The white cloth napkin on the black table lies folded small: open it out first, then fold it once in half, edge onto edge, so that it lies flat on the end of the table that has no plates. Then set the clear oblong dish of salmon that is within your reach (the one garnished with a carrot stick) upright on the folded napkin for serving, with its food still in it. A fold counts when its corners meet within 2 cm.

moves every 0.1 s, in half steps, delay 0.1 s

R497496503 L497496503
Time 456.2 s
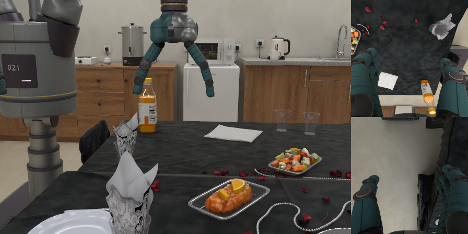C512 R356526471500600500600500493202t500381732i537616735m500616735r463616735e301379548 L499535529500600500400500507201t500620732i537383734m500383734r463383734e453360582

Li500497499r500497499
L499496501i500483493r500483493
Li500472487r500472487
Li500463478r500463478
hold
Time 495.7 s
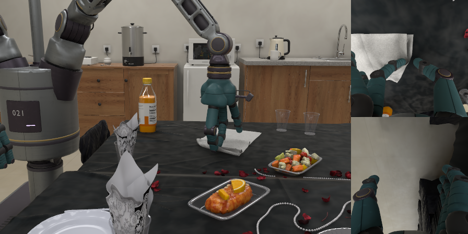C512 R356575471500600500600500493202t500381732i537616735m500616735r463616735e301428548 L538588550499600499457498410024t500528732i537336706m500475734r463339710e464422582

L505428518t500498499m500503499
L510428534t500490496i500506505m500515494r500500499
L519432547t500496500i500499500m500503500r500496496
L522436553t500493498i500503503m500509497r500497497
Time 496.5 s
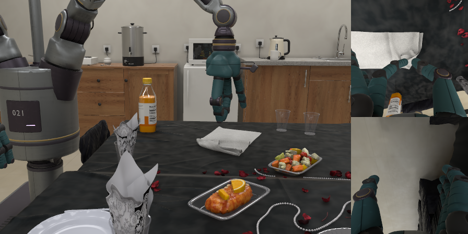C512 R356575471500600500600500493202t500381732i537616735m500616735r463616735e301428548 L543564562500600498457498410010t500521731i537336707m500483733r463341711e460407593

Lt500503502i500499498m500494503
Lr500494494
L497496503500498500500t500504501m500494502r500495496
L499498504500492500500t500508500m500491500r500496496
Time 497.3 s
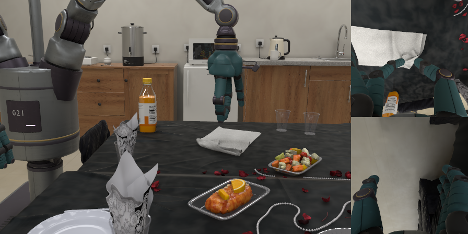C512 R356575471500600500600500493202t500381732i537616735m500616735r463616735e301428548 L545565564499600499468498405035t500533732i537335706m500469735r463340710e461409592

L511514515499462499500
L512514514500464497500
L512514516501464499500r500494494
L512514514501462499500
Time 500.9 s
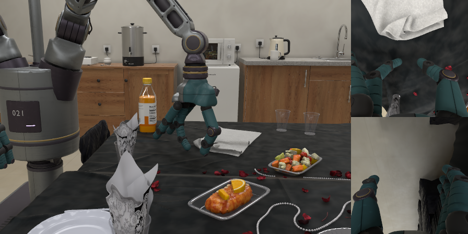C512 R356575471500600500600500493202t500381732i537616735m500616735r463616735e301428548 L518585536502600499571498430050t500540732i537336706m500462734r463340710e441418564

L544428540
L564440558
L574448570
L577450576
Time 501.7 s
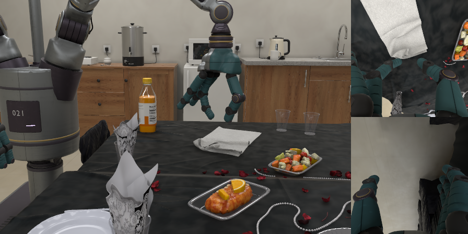C512 R356575471500600500600500493202t500381732i537616735m500616735r463616735e301428548 L542561558500600499571499430050t500541732i537336706m500462734r463340710e452411579

R497498500
hold
hold
L492520517501504499500t500498500m500502500r500496496
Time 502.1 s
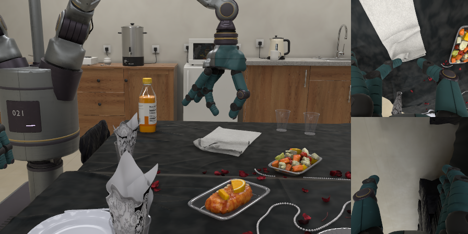C512 R356575471500600500600500494202t500381732i537616735m500616735r463616735e301428548 L545560560501600499571499430050t500541732i537336706m500462734r463340710e452411580

L485544535500510500500t500492500m500508500
R500496503 L479558543500512500500t500488500m500512500
L479554541499510499500t500488500m500512500
L479552541499510499500t500488500m500512500
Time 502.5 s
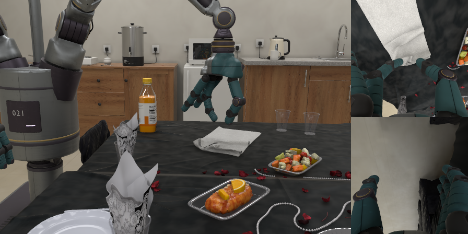C512 R356575471500600500600500493202t500381732i537616735m500616735r463616735e301428548 L542568565501600499567499426037t500535732i537336707m500469735r463341711e454412580

L479548538500510500500t500496500m500502500
L487528526500506500500t500493497i500503503m500511496r500497497
L493506510t500498500i500501500m500502500r500495495
R496496502 Lt500496501i500500499m500503501
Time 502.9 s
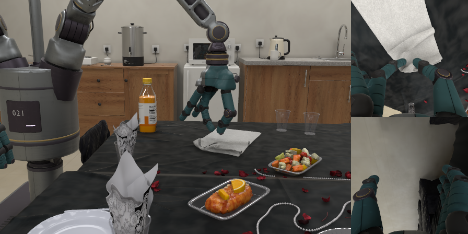C512 R356575471500600500600500493202t500381732i537616735m500616735r463616735e301428548 L539579572501600499562498421018t500525731i537336707m500479734r463342712e458414582

Lt500498501i500498498m500501502
Lt500499500m500501500
R500496503 Lt500490496i500504504m500516494r500497497
L500496500t500494497m500511495r500496497
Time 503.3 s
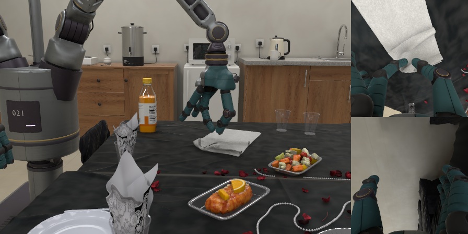C512 R356575471500600500600500493202t500381732i537616735m500616735r463616735e301428548 L539578572501600499562498422010t500521732i537335706m500483734r463343713e458414582

L498496496500496500500t500509500i500502502m500492500
L497498492500492500500t500523502i500498498m500467504r500494494
L495500487500488500500t500533502i500496497m500462503r500494494
L497500486500488500500r500494494
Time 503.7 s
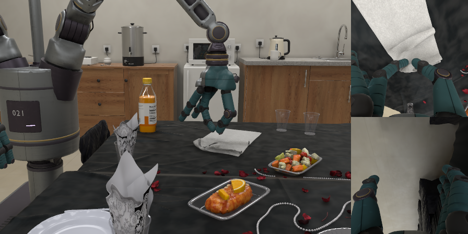C512 R356575471500600500600500493202t500381732i537616735m500616735r463616735e301428548 L539579571501600499564499423019t500526731i537338709m500478733r463342712e457414581

L498498485500486500500m500487500r500493494
L498498485500486500500
L496498483499488499500r500494494
L496500483500488497500r500497497
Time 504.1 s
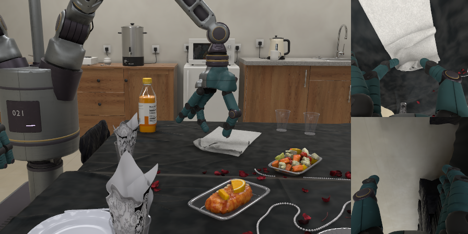C512 R356575471500600500600500493202t500381732i537616735m500616735r463616735e301428548 L538579567500600499573499431070t500551732i537335706m500452734r463338708e456416578

L498498485501486499500r500498498
L498498482500486500500r500495495
L498498482500488500500
L495500485500488500500
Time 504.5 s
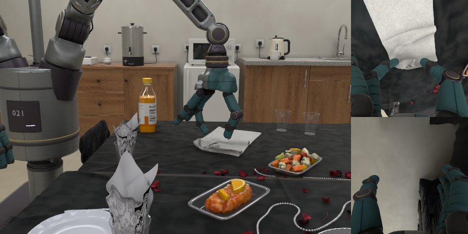C512 R356575471500600500600500493202t500381732i537616735m500616735r463616735e301428548 L538580564501600499579499438071t500551732i537335706m500452734r463339710e454418575

L497500486499488499500
L498498485499488499500r500496496
L498498485500486500500
L498498482500486500500r500496496
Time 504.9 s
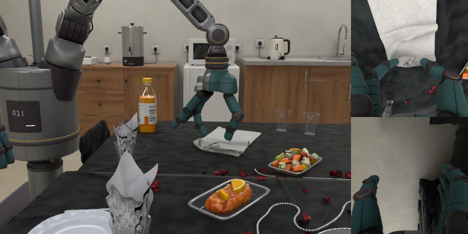C512 R356575471500600500600500493202t500381732i537616735m500616735r463616735e301428548 L538581559501600499585499447071t500551732i537335706m500452734r463340711e453420571

L496500483500488500500
L497510489500490500500r500496496
L498524493499494499500
L499534499r500496496
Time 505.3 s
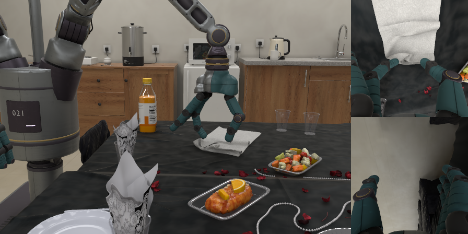C512 R356575471500600500600500493202t500381732i537616735m500616735r463616735e301428548 L537582556501600500589499454071t500551732i537335706m500452734r463341712e452422569

L499532501r500496496
L499520501r500496496
L497510500r500496496
L492506490r500492493
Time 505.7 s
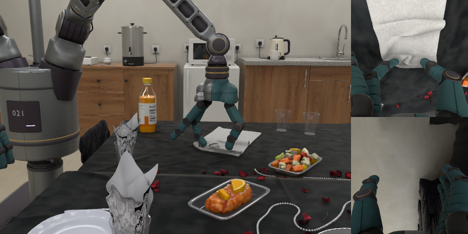C512 R356575471500600500600500493202t500381732i537616735m500616735r463616735e301428548 L538589556501600499589499455071t500551732i537335706m500451734r463344714e454427568

L485502478
L479500464
L477502463r500494494
L476502461r500496496
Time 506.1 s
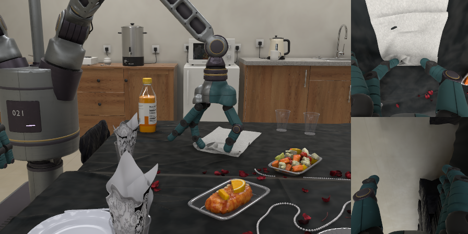C512 R356575471500600500600500493202t500381732i537616735m500616735r463616735e301428548 L535590551501600499589499455071t500551732i537335706m500452734r463339709e452428565

L477502463r500496496
L477502460m500498501r500494495
L478500461
L480500466r500497497
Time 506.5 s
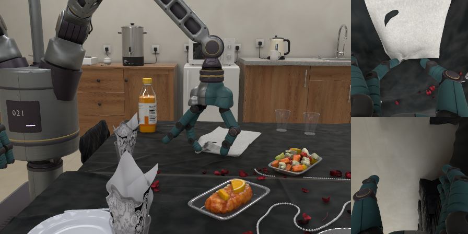C512 R356575471500600500600500493202t500381732i537616735m500616735r463616735e301428548 L531590544501600500589499455070t500551732i537335706m500452734r463339709e449429562

L485500472m500497502
L489500482
hold
hold
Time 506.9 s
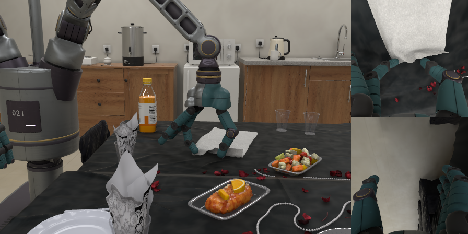C512 R356575471500600500600500493202t500381732i537616735m500616735r463616735e301428548 L528590538501600500589499455071t500551732i537335706m500452734r463336706e446429560

L496502499
L496502499499498499500m500497501
hold
hold
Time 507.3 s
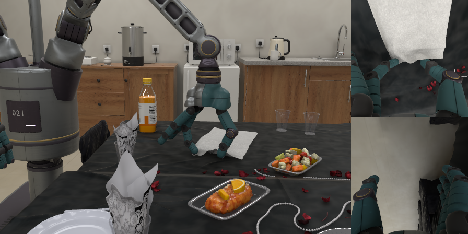C512 R356575471500600500600500493202t500381732i537616735m500616735r463616735e301428548 L528590538501600500589499455071t500551732i537335706m500452735r463336706e446429559

hold
L494494495
L492482490
L492462490
L494440495t500497500m500504500
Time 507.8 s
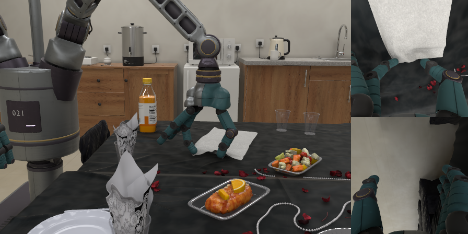C512 R356575471500600500600500493202t500381732i537616735m500616735r463616735e301428548 L528589537501600500589499455073t500551732i537335706m500449735r463336706e445429559

L500428506t500492500m500510499
L508426518500502500500t500488500m500514499
L523430540500504500500t500488500m500513499
L534436558501508501500t500495499i500501501m500509498r500502502
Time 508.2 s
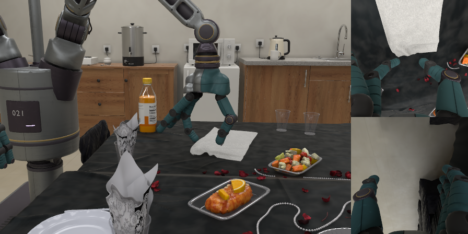C512 R356575471500600500600500493202t500381732i537616735m500616735r463616735e301428548 L528576537502600499589498455059t500545732i537335706m500458735r463336706e441420563

L539442570501510501500t500484495i500505505m500525492r500508507
L542444573501510501500t500499500i500501500m500501500r500500499
L540444575499508501500t500491498i500502502m500510497r500503503e530478544
L539446570500508500500t500504502i500495495m500489504r500495496e529480543
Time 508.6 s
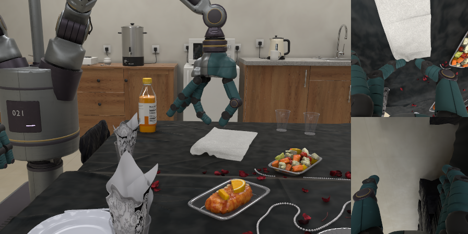C512 R356575471500600500600500493202t500381732i537616735m500616735r463616735e301428548 L536564550502600499586498449027t500532729i537340710m500477730r463341711e445413571

L530454560500506500500t500503502i500494494
L522466541501504501500m500492503
L511480524i500494494
Li500494494
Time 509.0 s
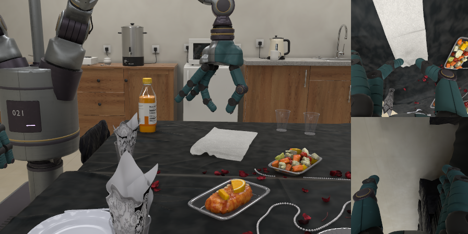C512 R356575471500600500600500493202t500381732i537616735m500616735r463616735e301428548 L543555563501600498583498444040t500536732i537341711m500467734r463336707e449408580

L499498501501500499500
L499496501
L499496504
L509502517500498500500
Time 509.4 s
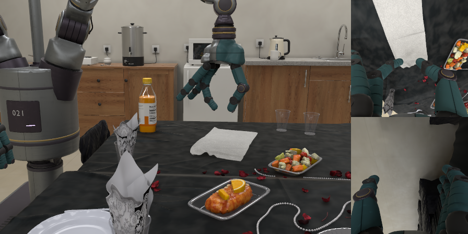C512 R356575471500600500600500494202t500381732i537616735m500616735r463616735e301428548 L544555563501600499583499444041t500536732i537341711m500467734r463336707e449408580

L521512533500494500500
L536524555500490500500
L547530570499488499500
L553534578499488499500
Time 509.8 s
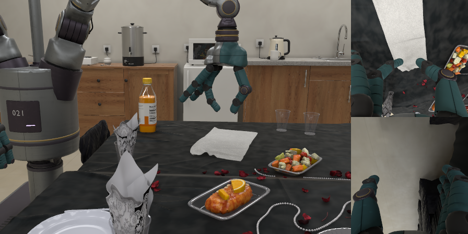C512 R356575471500600500600500493202t500381732i537616735m500616735r463616735e301428548 L549559571501600500586499449041t500536732i537341711m500467734r463336707e456413581

L553534578499488499500
L553532578499488499500
L553532578500488497500
L553532578500488497500
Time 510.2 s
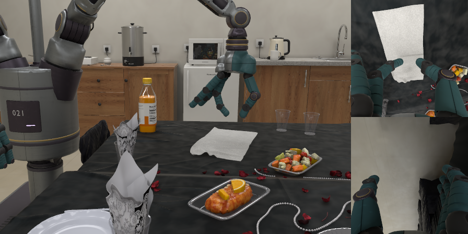C512 R356575471500600500600500493202t500381732i537616735m500616735r463616735e301428548 L561567587500600500590500457041t500536732i537341712m500467734r463336707e467422585

L552532574498488496500
L543524563498490496500
L529516545500494497500
L514506523500496497500i500494494
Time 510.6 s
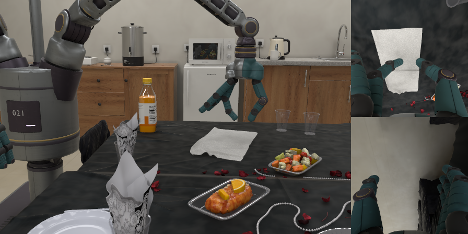C512 R356575471500600500600500493202t500381732i537616735m500616735r463616735e301428548 L570574600500600499593500463041t500536732i537341712m500467734r463336707e475429590

hold
hold
hold
L499506501i500494494
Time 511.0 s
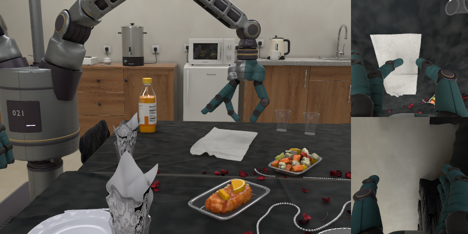C512 R356575471500600500600500494202t500381732i537616735m500616735r463616735e301428548 L572575603501600499594499465041t500536732i537342712m500467734r463336707e476430591

L500522503
L499540504501498499500
L499550504i500493494
L497546503499498499500i500493494
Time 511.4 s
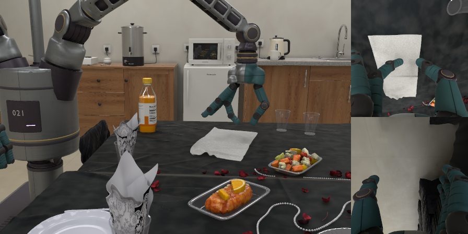C512 R356575471500600500600500493202t500381732i537616735m500616735r463616735e301428548 L572582603501600500594499466041t500536732i537343713m500467734r463336707e478435590

L499536504499498499500
L499520504
L497510500
L497506500
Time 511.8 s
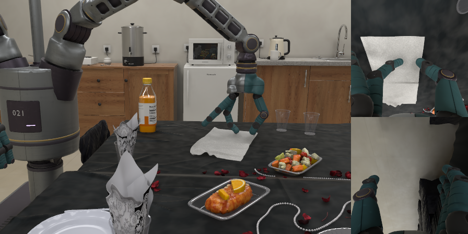C512 R356575471500600500600500493202t500381732i537616735m500616735r463616735e301428548 L573589603501600500594499467041t500536732i537336707m500467734r463336707e480439590

L499506501
L499504501
L499502501
hold
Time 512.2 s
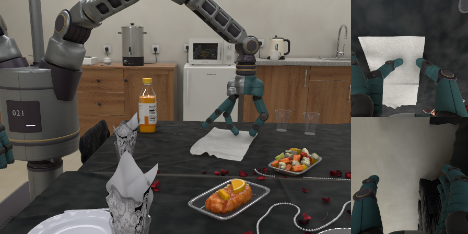C512 R356575471500600500600500493202t500381732i537616735m500616735r463616735e301428548 L573590603501600499594498467041t500536732i537336707m500466734r463336707e480439590

hold
L499498501t500501500
L499496501
hold
Lt500498500m500502501
L497496503t500495500m500504500
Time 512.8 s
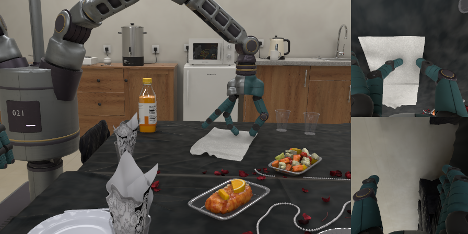C512 R356575471500600500600500493202t500381732i537616735m500616735r463616735e301428548 L573590603501600499594499467041t500536732i537336707m500466734r463336707e480439590

Lm500505500
Lt500495500m500505500
Lt500495500m500505500
L499496501t500495500m500505500
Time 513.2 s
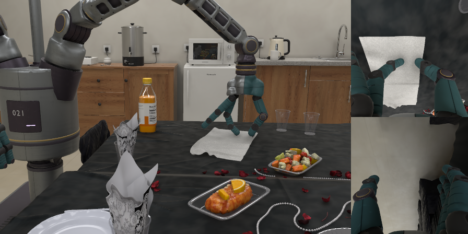C512 R356575471500600500600500493202t500381732i537616735m500616735r463616735e301428548 L572590603501600499594499467032t500531732i537336707m500471735r463336707e480439590

Lt500495500m500505500
Lt500495500m500505500
Lt500495500m500505500
Lt500495500m500505500
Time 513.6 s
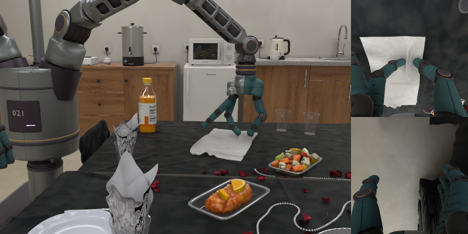C512 R356575471500600500600500493202t500381732i537616735m500616735r463616735e301428548 L572590603501600499594498467022t500526732i537336707m500476735r463336707e480439590

Lt500495500m500505500
Lt500495500m500506500
Lt500495500m500506500
Lt500495500m500506500
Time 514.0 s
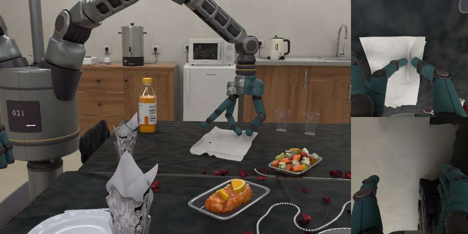C512 R356575471500600500600500493202t500381732i537616735m500616735r463616735e301428548 L572590603501600499594498467011t500521732i537336707m500481735r463336707e480439590

Lt500495500m500506500
Lt500495500m500506500
Lt500495500m500506499
Lt500495500m500507499
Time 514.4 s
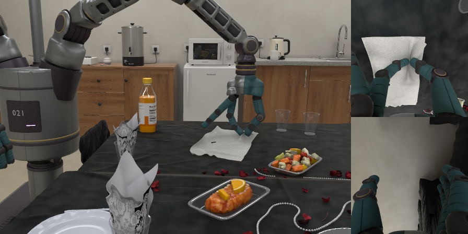C512 R356575471500600500600500493202t500381732i537616735m500616735r463616735e301428548 L572590603501600499594498467000t500515733i537336707m500487736r463336707e480439590

Lt500499500m500503499
Lt500488495i500502502m500519492r500502502
Lt500478489i500507506m500535482r500507506
L499498501t500470484i500512510m500546473r500512510
Li500511509r500511509
Li500510508r500510508
